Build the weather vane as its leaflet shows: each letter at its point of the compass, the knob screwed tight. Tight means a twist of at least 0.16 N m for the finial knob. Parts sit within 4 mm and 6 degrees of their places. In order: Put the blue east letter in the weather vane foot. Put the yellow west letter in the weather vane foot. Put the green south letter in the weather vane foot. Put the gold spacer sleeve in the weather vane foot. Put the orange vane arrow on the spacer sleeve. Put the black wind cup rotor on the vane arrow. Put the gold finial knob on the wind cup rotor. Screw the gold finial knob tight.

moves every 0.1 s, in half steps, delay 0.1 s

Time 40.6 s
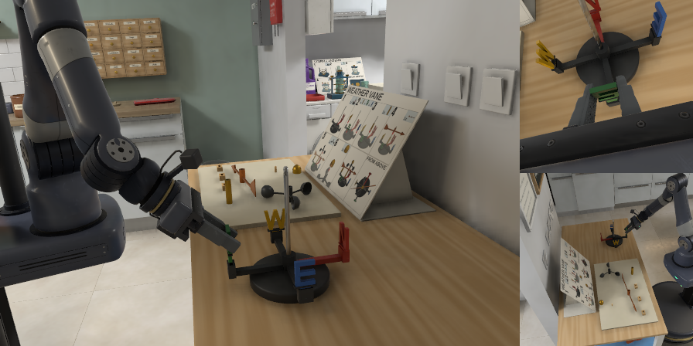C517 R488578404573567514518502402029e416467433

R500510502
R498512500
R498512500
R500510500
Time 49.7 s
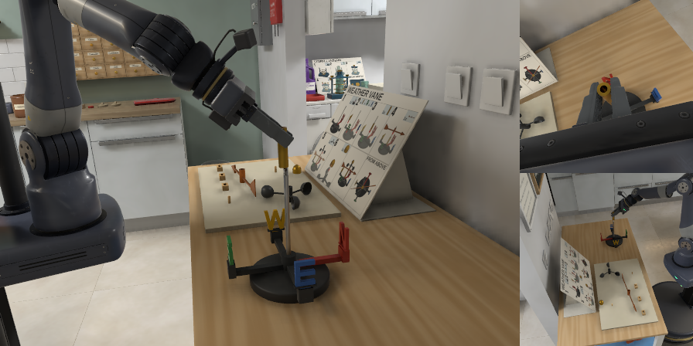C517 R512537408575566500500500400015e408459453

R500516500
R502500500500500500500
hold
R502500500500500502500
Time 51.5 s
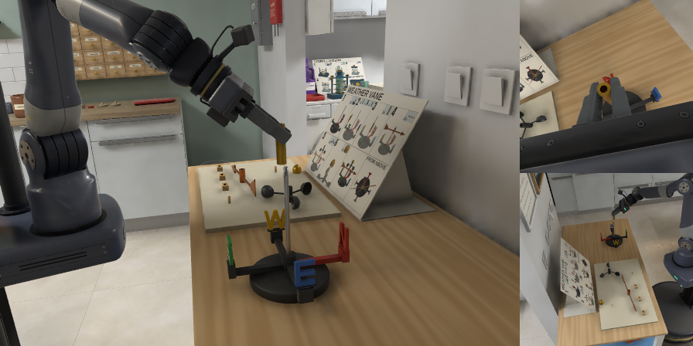C517 R511536408575566500500500400014e407459454

R498508500
R498510500
R498512500
R498516500
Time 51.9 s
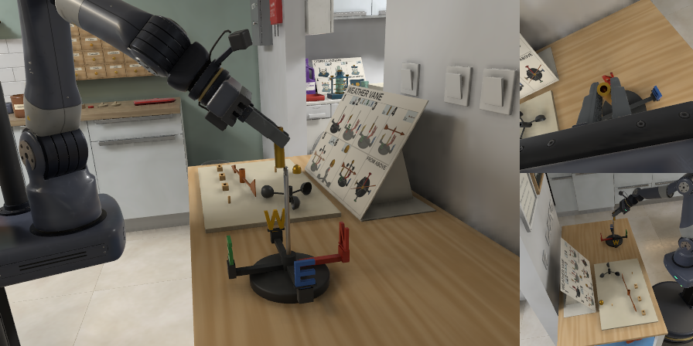C517 R510537408575566500500500400014e407459454

R500518500
R500500500500500502500
hold
hold
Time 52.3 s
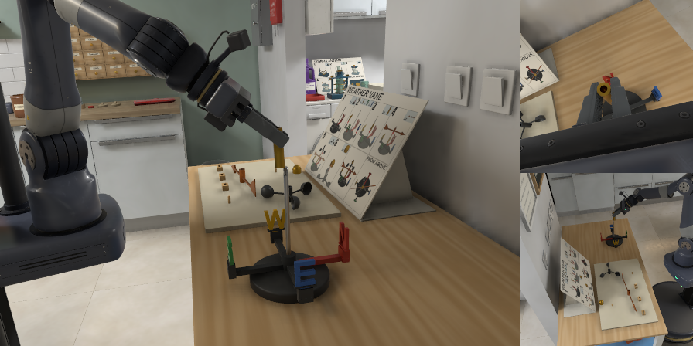C517 R510537408576565500500500400014e406459454

hold
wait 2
R500492500500500502500
R500484500
R498486502
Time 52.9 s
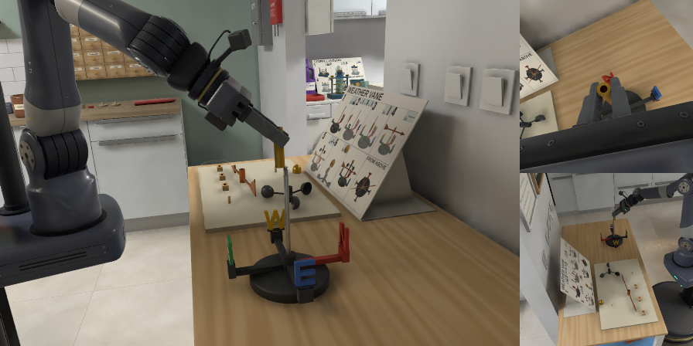C517 R510536408575566500500500400014e406459454

hold
R500498500
hold
R500500500
R500504500
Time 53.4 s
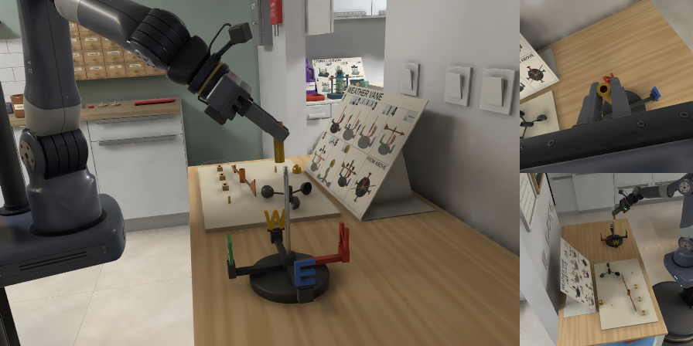C517 R510535408575566500500500400014e406458454

R500508500
R500510500500502502500
hold
R498500500500500500500
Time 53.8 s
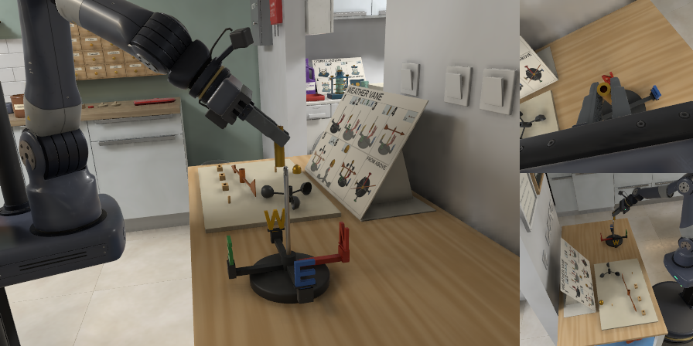C517 R510537408574567500499500400014e406459454

hold
hold
hold
R500502500
R500506500
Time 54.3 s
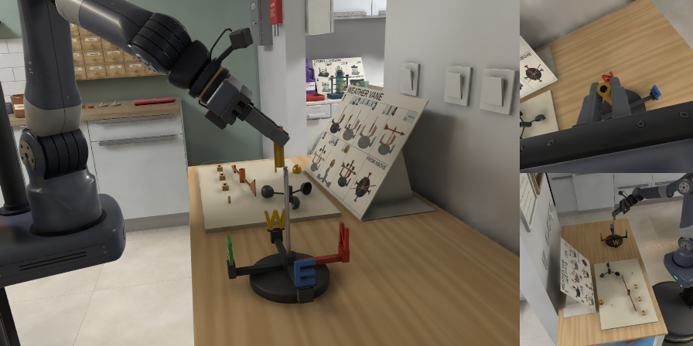C517 R510537408574567500500500400014e406459454

R500508500
hold
R500508500
hold
R500508502
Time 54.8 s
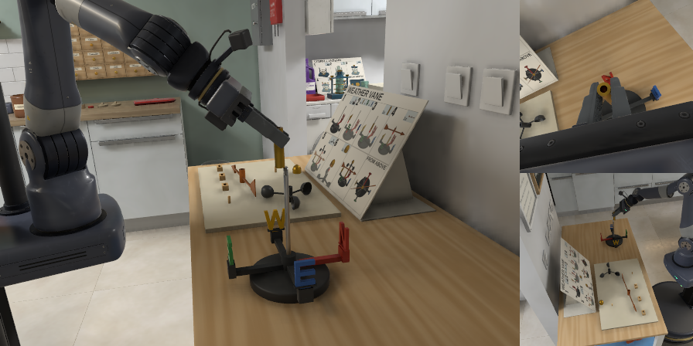C517 R510537408575566500499500400014e407459454

hold
R500508500
R502508500
R502506498
R500508498
R498506498
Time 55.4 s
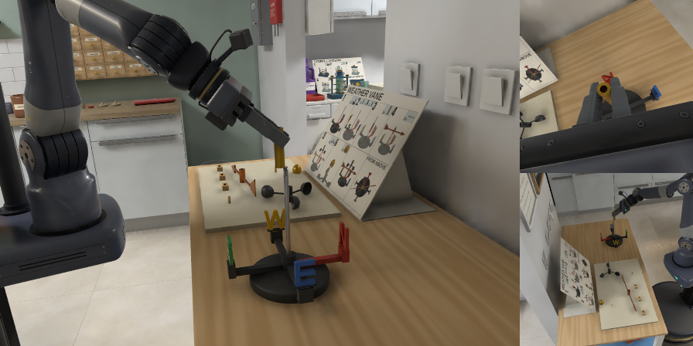C517 R510537408575567500500501400014e407459454

R498506500
R498508502
R496508502
R496506504
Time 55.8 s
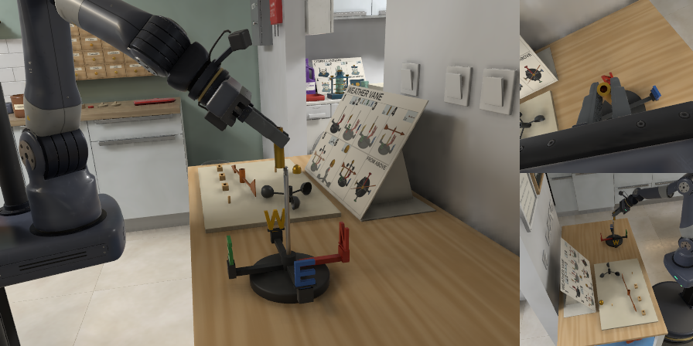C517 R510537408575566500500500400014e406459454

R500508504
hold
R502506504
R504508504
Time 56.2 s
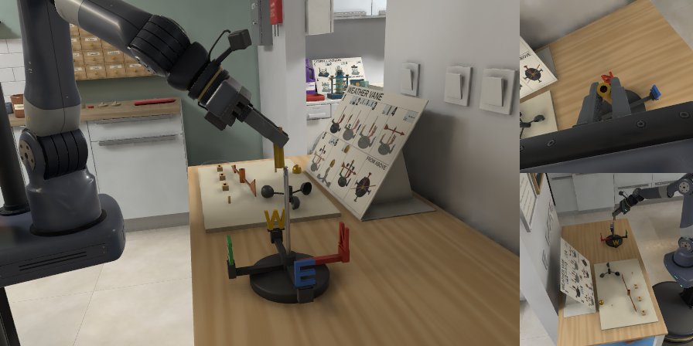C517 R510537408575566499499500400014e406459454

R506508504
R506508500
hold
R504506498
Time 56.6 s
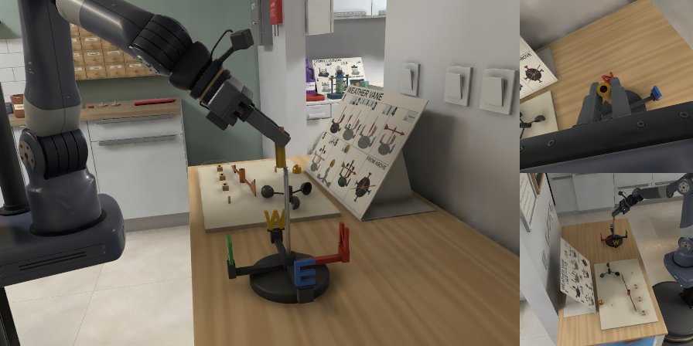C517 R511537408575567500500500400014e407459454

R502506496
R500508494
R498506494
hold
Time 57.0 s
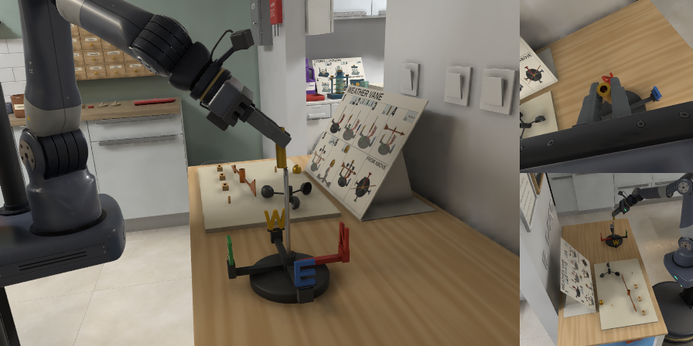C517 R511537407575566500500501400014e407459453

R496508496
R494508498
R492508500
R494506504
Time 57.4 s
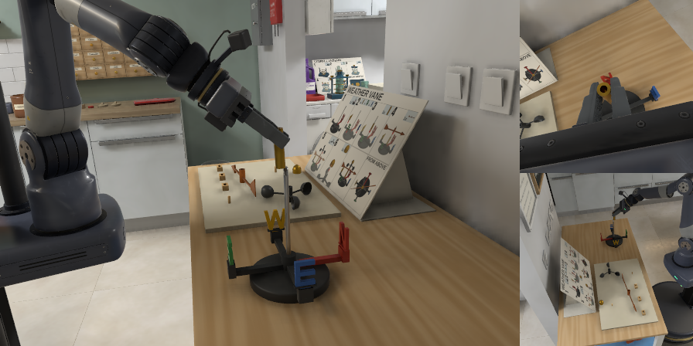C517 R510537407575566500499500400014e407459453

hold
R498508506
hold
hold
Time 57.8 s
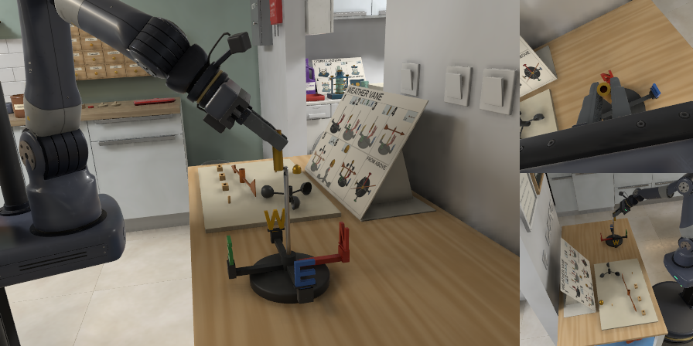C517 R509538408574567500500500400014e406459454

R500502500
R500506500
R500506500
R500506500
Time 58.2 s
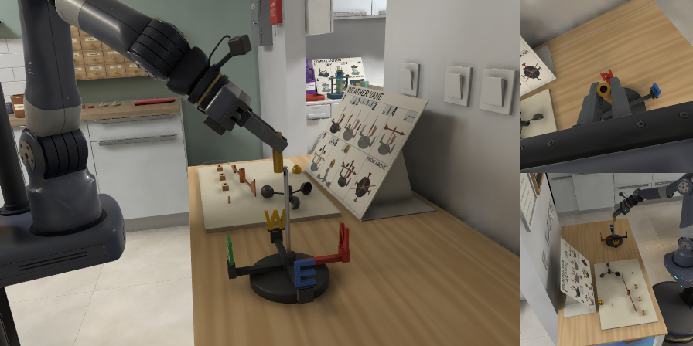C517 R509539408574567500500500400014e407459453

R500506500
R500506500
R500506500
R498506500
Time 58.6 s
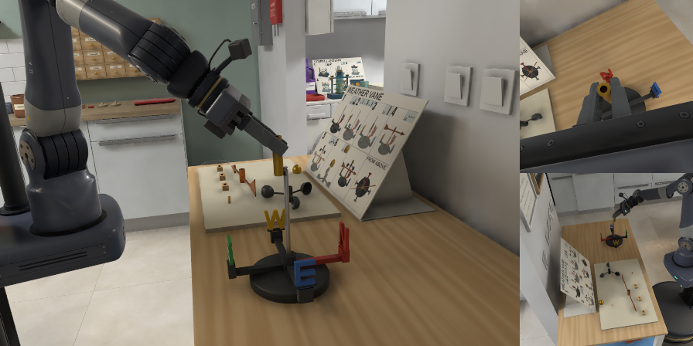C517 R509540407574567500500500400014e407459453

R498508500
R500510500
hold
hold
hold
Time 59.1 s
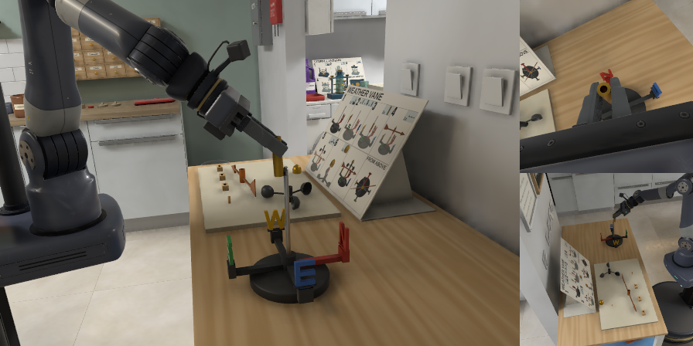C517 R509540407575566500500500400014e407459453

R500508502500500500500
hold
R500506502502500500500
R500500500500500500500
hold
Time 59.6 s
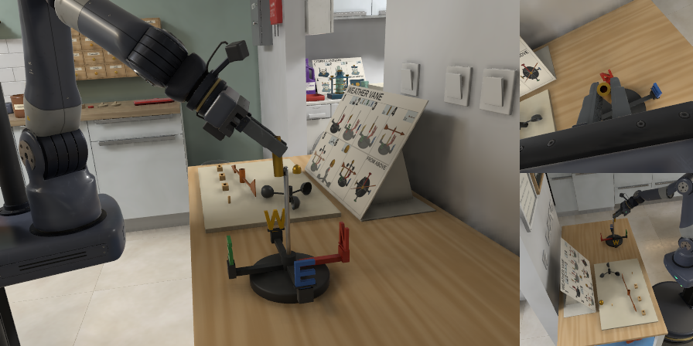C517 R509540407576565500499500400014e407459453

hold
hold
hold
R500520500
R500542500
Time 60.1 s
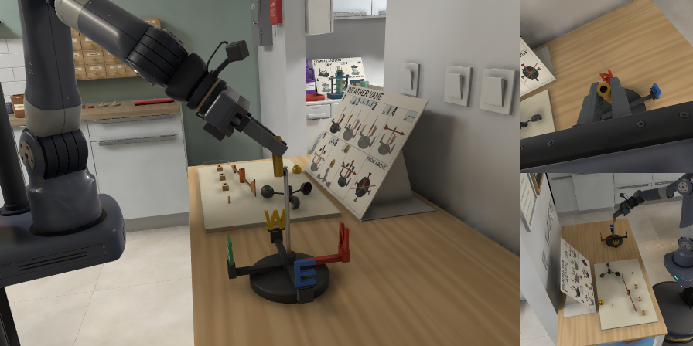C517 R509540407576565500499500400014e407459453

R502568500500500504500
R508578498
R502566500
R500564500
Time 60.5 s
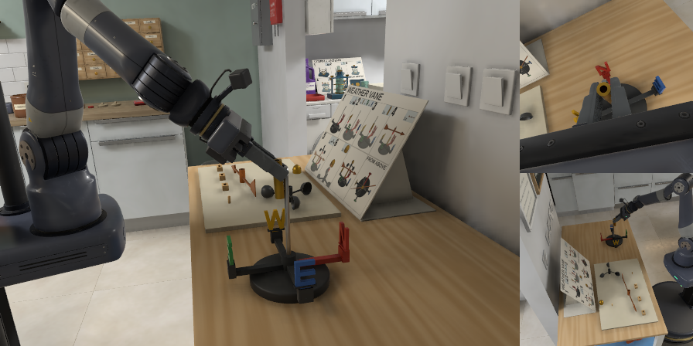C517 R509552407575566500500500400014e412461449

R500564500
R500564500
R502560500
R502556500
